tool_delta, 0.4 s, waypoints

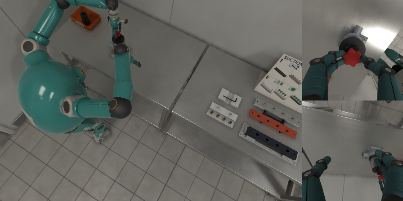R -94 952 637, 9 94 34, -96 -1 28, 108, tips 0 -63 145, 12 62 146, -12 62 146. L -191 985 894, -1 100 0, -16 0 -99, 36, tips 0 27 145, 12 -27 146, -12 -25 146. Base. Camera 2088, 4 92 38, 100 -4 0

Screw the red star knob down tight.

R500500500500500500501t500499500i500501500m500500500 L500499499500500569485t500466483i500528490m500527490 B500500500
